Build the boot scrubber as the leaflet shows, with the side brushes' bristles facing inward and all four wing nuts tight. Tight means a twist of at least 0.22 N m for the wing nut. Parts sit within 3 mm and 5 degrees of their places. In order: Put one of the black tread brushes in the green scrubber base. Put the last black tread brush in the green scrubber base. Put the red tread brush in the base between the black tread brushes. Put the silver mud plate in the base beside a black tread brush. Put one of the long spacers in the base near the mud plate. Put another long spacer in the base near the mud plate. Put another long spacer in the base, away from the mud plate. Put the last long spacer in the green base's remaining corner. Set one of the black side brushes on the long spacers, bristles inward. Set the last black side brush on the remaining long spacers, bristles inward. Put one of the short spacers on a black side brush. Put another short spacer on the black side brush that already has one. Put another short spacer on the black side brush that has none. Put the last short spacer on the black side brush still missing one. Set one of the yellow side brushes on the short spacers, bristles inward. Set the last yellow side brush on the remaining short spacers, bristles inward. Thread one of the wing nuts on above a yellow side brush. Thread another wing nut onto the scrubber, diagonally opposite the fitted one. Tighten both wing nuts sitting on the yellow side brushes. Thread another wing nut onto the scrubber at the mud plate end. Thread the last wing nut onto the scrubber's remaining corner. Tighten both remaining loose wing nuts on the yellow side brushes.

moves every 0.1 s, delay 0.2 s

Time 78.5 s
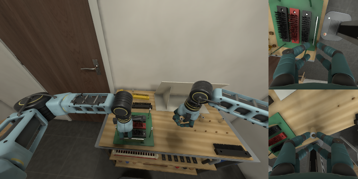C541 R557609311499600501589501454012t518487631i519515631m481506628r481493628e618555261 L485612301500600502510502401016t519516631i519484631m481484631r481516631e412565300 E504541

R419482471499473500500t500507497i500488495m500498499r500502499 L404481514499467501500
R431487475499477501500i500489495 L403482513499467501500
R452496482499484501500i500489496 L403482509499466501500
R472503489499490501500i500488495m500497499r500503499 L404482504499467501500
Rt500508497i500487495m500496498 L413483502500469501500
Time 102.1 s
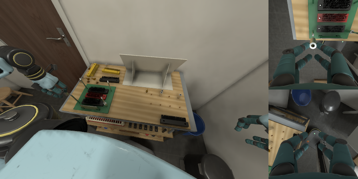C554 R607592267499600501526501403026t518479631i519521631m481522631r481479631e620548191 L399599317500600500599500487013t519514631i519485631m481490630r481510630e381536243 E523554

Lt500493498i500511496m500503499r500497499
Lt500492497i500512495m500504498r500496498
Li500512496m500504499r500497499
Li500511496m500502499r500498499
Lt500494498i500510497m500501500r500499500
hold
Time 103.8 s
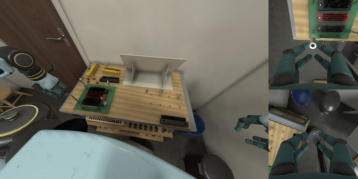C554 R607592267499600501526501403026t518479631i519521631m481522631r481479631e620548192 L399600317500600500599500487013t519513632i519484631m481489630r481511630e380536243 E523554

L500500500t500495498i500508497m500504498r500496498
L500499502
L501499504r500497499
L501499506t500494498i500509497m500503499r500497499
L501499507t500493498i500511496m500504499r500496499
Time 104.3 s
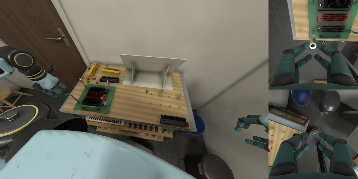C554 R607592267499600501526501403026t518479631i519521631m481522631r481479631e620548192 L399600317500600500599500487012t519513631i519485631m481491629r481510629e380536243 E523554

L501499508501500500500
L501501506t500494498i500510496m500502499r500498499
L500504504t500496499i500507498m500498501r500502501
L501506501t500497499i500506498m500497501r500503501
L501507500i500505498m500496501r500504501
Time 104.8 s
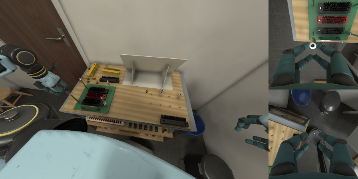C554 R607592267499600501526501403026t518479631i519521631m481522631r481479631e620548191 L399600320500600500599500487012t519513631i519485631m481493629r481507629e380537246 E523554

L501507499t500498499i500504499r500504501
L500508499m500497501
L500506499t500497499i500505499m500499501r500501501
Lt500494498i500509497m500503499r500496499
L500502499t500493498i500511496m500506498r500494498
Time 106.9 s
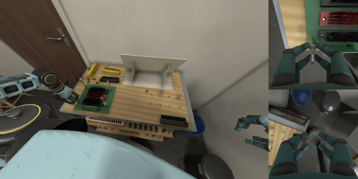C554 R607592267499600501526501403026t518479631i519521631m481522631r481479631e620548191 L400628320500600500599500487012t519513631i519485631m481493628r481507629e378539255 E523554

hold
Lt500495499i500508497m500500501r500500501
Lt500493498i500511496m500503499r500497499
hold
Lt500495498i500509497m500501499r500499499
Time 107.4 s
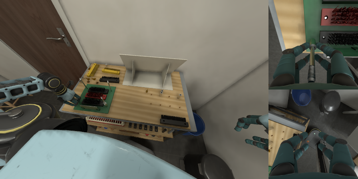C554 R607592267499600501526501403026t518479631i519521631m481522631r481479631e620548191 L400633320500600501599500487013t519513631i519484631m481491629r481509629e378539257 E523554

Lt500498499i500505499
Lt500501500i500501500m500499501r500501501
L500499500t500502500i500498500m500497501r500503501
Lt500504500i500496500m500495501r500505501
Lt500508500i500492499m500490501r500510501
Lm500490501r500510501
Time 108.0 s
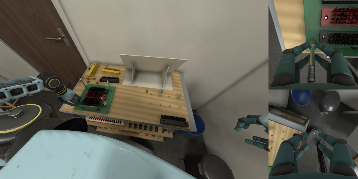C554 R607592267499600501526501403026t518479631i519521631m481522631r481479631e620548191 L400633320500600501599500487015t519514631i519483632m481492629r481508629e378539257 E523554

Li500498500m500491501r500509501
Lt500501500
Li500502500
hold
L500499499
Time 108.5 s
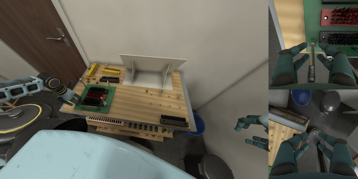C554 R607592267499600501526501403026t518479631i519521631m481522631r481479631e620548191 L400633320500600501599500487028t519522631i519477631m481480630r481520631e378540257 E523554

hold
L500494499
L499486499
L499471499e502498486
L499453499e503495479
L500438498e504496476
L500428499e504495477
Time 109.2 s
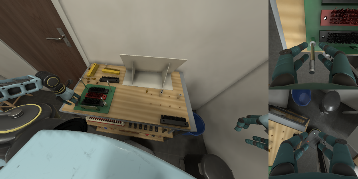C554 R607592267499600501526501403026t518479631i519521631m481522631r481479631e620548191 L400629320500600501599500487027t519522631i519478631m481479631r481521631e378539255 E523554

L508426500499502500500e503496487
L522429503499505500500e500499499
L541445508499509500500e497502519
L561470514499514500500e494506540
L576492519499517500500e495509561
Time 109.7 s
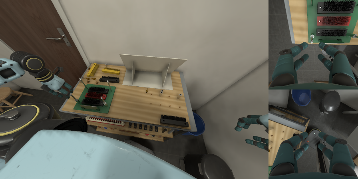C554 R607592267499600501526501403026t518479631i519521631m481522631r481479631e620548192 L401603321500600501599501485027t519521631i519478631m481479631r481521631e379537248 E523554

L584507522499519499500e499515575
L589513520500520499500
L593516513500520499500
L595517507500520499500
L597517502500520499500
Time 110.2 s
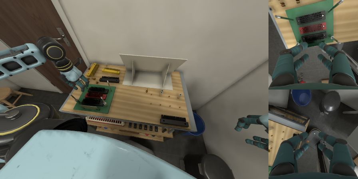C554 R607592267499600501526501403026t518479631i519521631m481522631r481479631e620548191 L428598327499600500594501465027t519521631i519478631m481479631r481521631e378541269 E523554

L598517501500521499500
L599517504500521498500e565535582
L599517507501521498500
L597518509501521498500
L595518510501521499500
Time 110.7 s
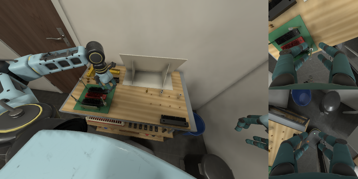C554 R607592266499600501526501403026t518479631i519521631m481522631r481479631e620547191 L464605330499600499581501442027t519521631i519478631m481479631r481521631e393553303 E523554

L595519512501521499500
L595520513501521499500
L596520514501521499500e593511521
L595520513501521499500e595505512
L594519513501521499500
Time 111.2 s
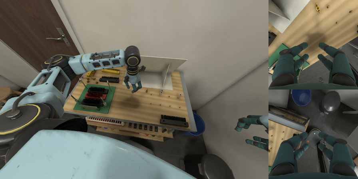C554 R607592266499600501526501403026t518479631i519521631m481522631r481479631e619547191 L500612335499600499562500422027t519521631i519478631m481479631r481521631e425563323 E523554

L587519511502519498500
L575519509502517498500
L555518506502512498500
L533517503502508498500
L516513501
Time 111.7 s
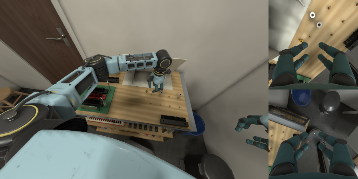C554 R607592266499600501526501403026t518479631i519521631m481522631r481479631e619547191 L534619340499600498540499408027t519521631i519478631m481479631r481521631e459565325 E523554

L505509500
hold
hold
hold
hold
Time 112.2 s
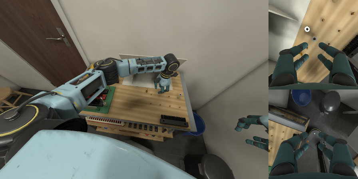C554 R607592266499600501526501403026t518479631i519521631m481522631r481479631e619547191 L543624341500600500534500406027t519521631i519478631m481479631r481521631e468566322 E523554

hold
hold
hold
L497499500
hold
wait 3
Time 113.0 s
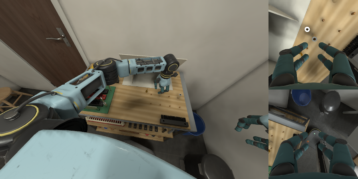C554 R607592266499600501526501403026t518479631i519521631m481522631r481479631e619547191 L543624341500600500534500406027t519521631i519478631m481479631r481521631e468566322 E523554

L500505498t500502500i500498500m500498501r500502500
L501511497
L502519497
L502523497
L502524498m500499500
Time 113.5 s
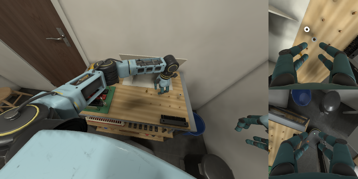C554 R607592266499600501526501403026t518479631i519521631m481522631r481479631e619547191 L543626341500600500534500406030t519523631i519477631m481478631r481522631e468567322 E523554

L501522498
L501518498
L500513499
hold
hold
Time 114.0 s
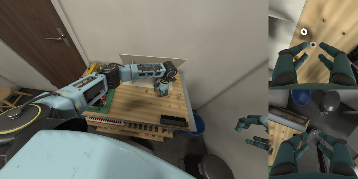C554 R607592266499600501526501403026t518479631i519521631m481522631r481479631e619547191 L544635340500600500534500406031t519523631i519477631m481477631r481523631e470570320 E523554

hold
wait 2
L498499500t500494500i500510500m500506500r500490500
L497499500
Lt500494500i500505500m500506500r500495500
Lt500494500i500505500m500506500r500496500
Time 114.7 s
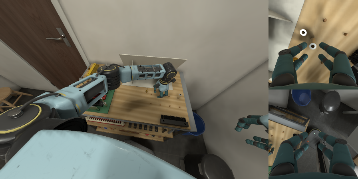C554 R607592266499600501526501403026t518479631i519521631m481522631r481479631e619547191 L544636340500600500534500406028t519523631i519478631m481478631r481522631e470571319 E523554

L498499500t500497499i500504499m500504499r500497499
Lt500494498i500511497m500510497r500490497
L499498500t500490495i500517492m500515493r500484493
L499497499t500487495i500520491m500517492r500482492
L499497499r500488494
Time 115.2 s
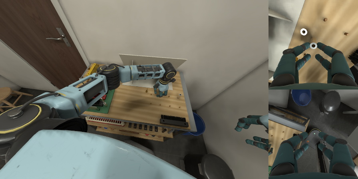C554 R607592266499600501526501403026t518479631i519521631m481522631r481479631e619547191 L543636340500600500534500406013t519515631i519486631m481486631r481512630e470571319 E523554

Lr500489495
Li500519491r500490495
hold
hold
R494503508t500498500i500502500m500501500r500498500 L499489499t500489496i500518492m500509496r500492496
R489508519 L499478499t500490496i500516493m500508497r500493497
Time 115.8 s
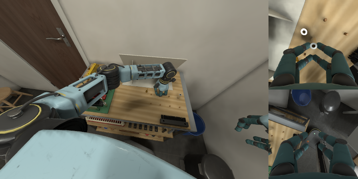C554 R607592266499600501526501403026t518479631i519521631m481522631r481479631e619547191 L544635340500600500534500406011t519514630i519487631m481493628r481504628e470571320 E523554

R482515539 L498459500m500507497e498479508
R475522556m500501500 L496443501t500491497i500515494r500494497e496472510
R469527567 L491429502500498500500i500514494m500506497r500494497
R465529572 L482423502500496501500
R464530574 L466425502500493501500r500495498
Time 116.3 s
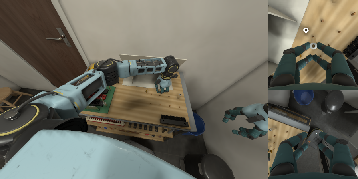C554 R602597278499600500526500403030t518477631i519523631m481523631r481477631e622548202 L543623340500600500534500406011t519514631i519487631m481493628r481505628e469567322 E523554

R464529576 L450433502499490501500t500492497m500505498
R464530576 L433448503499486501500
R464531576 L419463503499482501500
R465532575502501499500 L410478504499480501500e418496501
R467533573 L405489505499479501500
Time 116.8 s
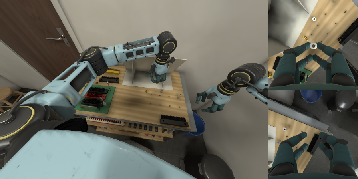C554 R589608306499600499526500403030t518477631i519523631m481523631r481477631e620553233 L528598341501600500544500410011t519515631i519487631m481493628r481505628e456557327 E523554

R471532564 L402495506499478501500
R477530553 L401498506499478501500
R485524535 L400499504499478501500
R491518520 L399500502499478501500
R496511508 L399501501499478502500
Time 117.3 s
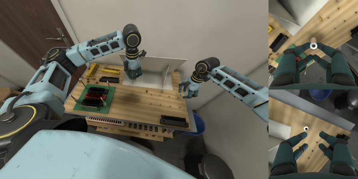C554 R579621331499600499525499403030t518477631i519523631m481523631r481477631e605559258 L493594344501600501567500426011t519515631i519487631m481493628r481505628e424557323 E523554

L399502500499477502500
L399502501499477502500
L400502502500477501500
L401502503500478501500
L402501504500478501500
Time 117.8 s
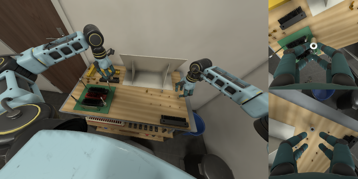C554 R577625335499600500525501403030t518477631i519523631m481523631r481477631e601561262 L455595345501600500586499449011t519515631i519487631m481493628r481505628e394553304 E523554

L402500505500478501500e477481449
L405501504500479501500e483485454
L414503503500481501500e489491465
L427505502500484501500
L450507501500489501500
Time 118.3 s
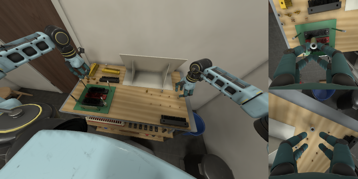C554 R578625335499600501525501403030t518477631i519523631m481523631r481477631e601561262 L418596348501600500597499475011t519515631i519487631m481493628r481505628e381544282 E523554

L471508500
L488507499
hold
hold
hold
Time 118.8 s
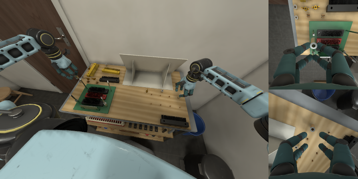C554 R578624335499600501525501403030t518477631i519523631m481523631r481477631e601561262 L402599348501600500599499487011t519515631i519487631m481493628r481505628e380542275 E523554

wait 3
R501499499
L502499498
R501499498
L502499498
hold
hold
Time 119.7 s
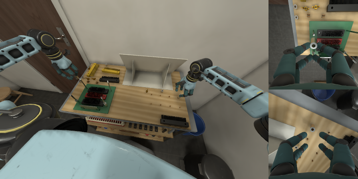C554 R578624335499600501525501403030t518477631i519523631m481523631r481477631e601561262 L402599348500600500599500487011t519515631i519487631m481493628r481505628e380542275 E523554

hold
R501505500
R501511500
R500519501
R500523501
R500524500
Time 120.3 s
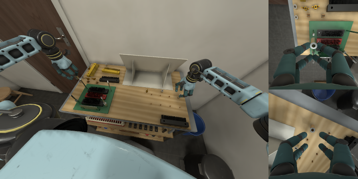C554 R578626336499600501525501403030t518477631i519523631m481523631r481477631e601562262 L403599348500600500599500487011t519515631i519487631m481493628r481505628e380542275 E523554

R500522499
R501517498
R501512498
R501507499
hold
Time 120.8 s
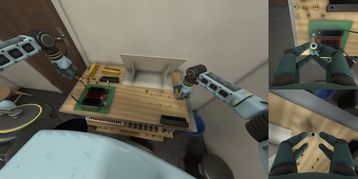C554 R578634336499600501525501403030t518477631i519523631m481523631r481477631e599565263 L403599348500600500599500487011t519515631i519487631m481493628r481505628e380542275 E523554

hold
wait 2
R500499499t500506500i500490500m500490500r500505500
R499499499500500501500
Rt500506500i500496500m500496500r500505500
Rt500506500i500496500m500496500r500506500
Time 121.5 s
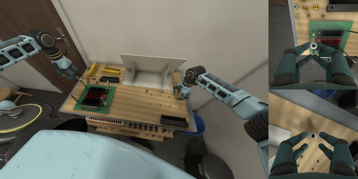C554 R578636336499600501525501403028t518478631i519522631m481522631r481477631e599566263 L403599348500600500599500487011t519515631i519487631m481493628r481505628e380542275 E523554

R500499499r500505500
R500498499t500502499r500502499
R500497499t500505498i500490497m500491497r500508497
R500497499t500510496i500483493m500485494r500514494
R501497499t500512495i500480491m500483492r500517493
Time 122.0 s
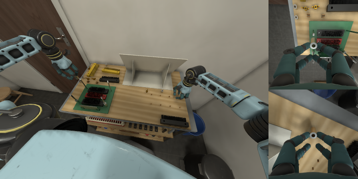C554 R578635336499600501525501403014t518485631i519516631m481514631r481485631e599566263 L403599348500600500599500487011t519515631i519487631m481493628r481505628e380542275 E523554

Ri500482491
Rt500513495i500481492
R500499499t500512495i500482492m500491496r500509496
Rm500492496
Rt500511496i500483493r500508497
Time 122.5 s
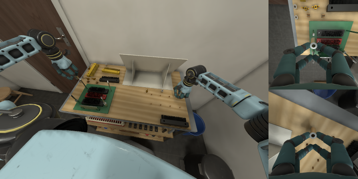C554 R578635336499600501525501403011t518486631i519513631m481505628r481493628e599566263 L403599348500600500599500487011t519515631i519487631m481493628r481505628e380542275 E523554

R500498499t500510496m500493497r500507497
R500490499i500484493m500494497
R501480496t500509497i500485494r500506498e506488498
R508468481500499500500m500494498
R517459462500497500500m500495498
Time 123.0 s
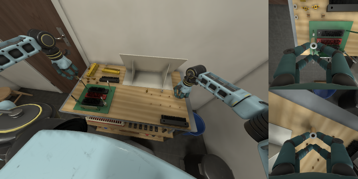C554 R577634336499600500525501403011t518486631i519514631m481505628r481493628e599565263 L402599348500600500599500487011t519515631i519487631m481493628r481505628e380542275 E523554

R526455443500496500500i500486494r500505497
R531455428500495500500t500508497i500487495m500496498r500504498
R534457420499495500500i500488495m500497498r500503498 L501498498
R535459417499494500500t500507498m500497499r500502499
R536459416498494500500i500489496
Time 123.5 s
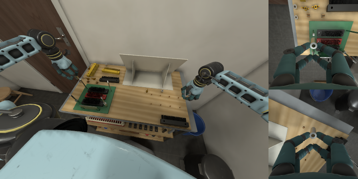C554 R583620323499600502528502404011t518486631i519514631m481505628r481493628e612558250 L403599348500600500599500487011t519515631i519487631m481493628r481505628e380542275 E523554

R536459415498494500500i500488495r500504498
R536458415498494501500
R535459417498494501500i500489496m500498499r500502499
R532462426498495501500t500506498i500490496m500499499r500501500
R528468436498496500500i500491497
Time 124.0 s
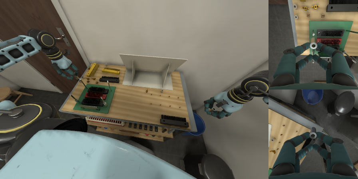C554 R597604292499600502535502406012t518486631i519514631m481506629r481493628e623551219 L402599348500600500599500487011t519515631i519487631m481493628r481505628e379542275 E523554

R521476451498497500500t500505498m500500499r500501500
R516483465
R510490478
R505495488499499500500t500506498i500490496m500498500
R502498494t500508497i500488495m500496499r500504498
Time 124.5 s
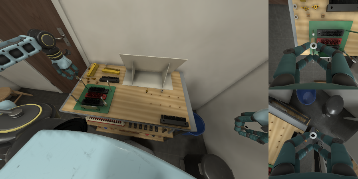C554 R607593269499600502540502408012t518486631i519514631m481507628r481492629e621548194 L403599349500600500599500487011t519515631i519487631m481493628r481505628e379542276 E523554

Ri500486494m500495498r500505498
Ri500487495r500504498
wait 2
L500499502
L501500504
L501500506501499501500
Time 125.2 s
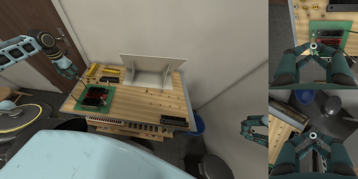C554 R608591267499600501541501409012t518486631i519514631m481506628r481493628e620547191 L403599348500600500599500487011t519515631i519487631m481493628r481505628e379542275 E523554

L501500507
L501500507
L501500506
L501502504
L500503502
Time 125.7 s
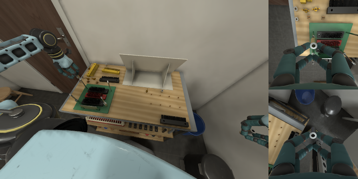C554 R608591267499600501541501409012t518486631i519514631m481506628r481493628e620547191 L403599351500600500599500488011t519515631i519487631m481493628r481505628e380543277 E523554

L500505500
L500506499
L500507499
L500507499
L500505499
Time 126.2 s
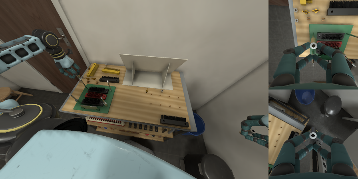C554 R608591267499600501541501409012t518486631i519514631m481506628r481493628e620547191 L403601352499600500599501488011t519515631i519487631m481493628r481505628e380543279 E523554

hold
hold
hold
hold
hold
hold
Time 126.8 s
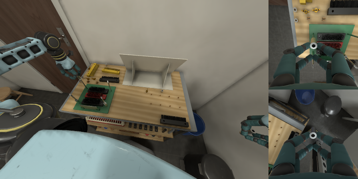C554 R608591267499600501541501409012t518486631i519514631m481506628r481493628e620547191 L403603352499600501599501488011t519515631i519487631m481493628r481505628e380543279 E523554

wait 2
L499508499t500493498i500515494
L499517500
L499531499
L500541499
L500549499
L500553500
L500551499
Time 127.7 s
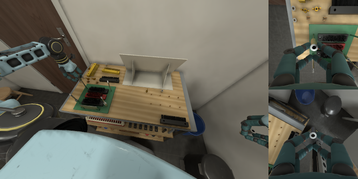C554 R608591267499600501541501409012t518486631i519514631m481506628r481493628e620547191 L403610352499600500599501488011t519515631i519488631m481493628r481505628e380543280 E523554

L500547499
L500536499
L500524499
L500513499
Li500513494r500496498
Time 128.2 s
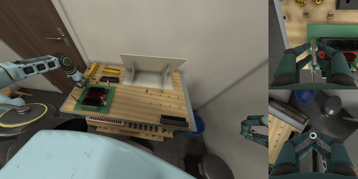C554 R608591267499600501541501409012t518486631i519514631m481506628r481493628e620547191 L403629352499600500599501488011t519515631i519488631m481493628r481505628e382546284 E523554

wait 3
Lt500496499i500507498m500502499r500498499
L500499499t500501500i500501500m500499500r500499500
Lt500502500i500498500m500498500r500502500
Lt500504500i500496500m500496500r500504500
Lt500507500i500492500m500492501r500511501
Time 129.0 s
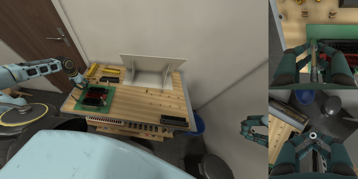C554 R608591267499600501541501409012t518486631i519514631m481506628r481493628e620547191 L403632352499600501599501488013t519516631i519487631m481492629r481506628e382547285 E523554

L500499499t500505500i500492500m500490502r500512502
Lt500502500i500495500m500491502r500511502
Lr500507502
Lm500496501
L500499499r500503501
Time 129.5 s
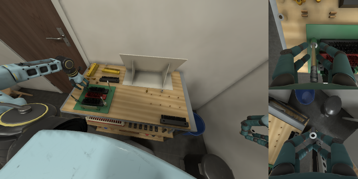C554 R608591267499600501541501409012t518486631i519514631m481506628r481493628e620547191 L403632352499600501599501488027t519523631i519479631m481483630r481517630e382547285 E523554

hold
L500498500
L500494500
L500485499
Rt500507498 L501470498
L502451498
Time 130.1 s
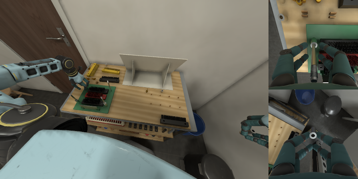C554 R608591267499600501541501409012t518486631i519514631m481506628r481493628e620547191 L403631352499600500599501488027t519522631i519479631m481479631r481521631e382547285 E523554

L502436499500501500500
L500426500
Rt500506498i500488495m500498499r500502499 L508430506499509500500
Ri500489495 L523442516499523500500
Ri500490496m500499500r500501500 L542469528499540500500
